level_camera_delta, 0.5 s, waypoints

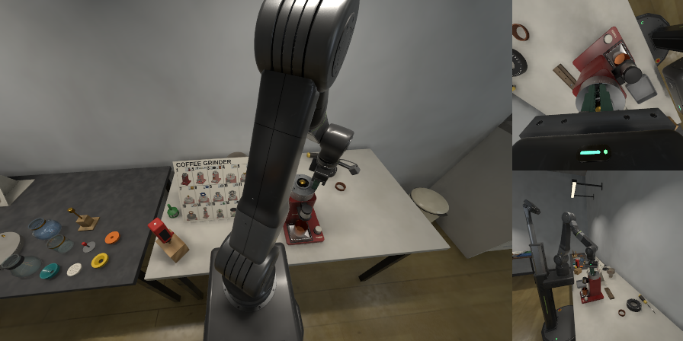R 229 556 451, -6 100 3, -46 0 -89, 8. Base. Camera 817, 0 73 69, 100 0 0

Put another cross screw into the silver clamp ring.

R500500500502500506493 B500500500
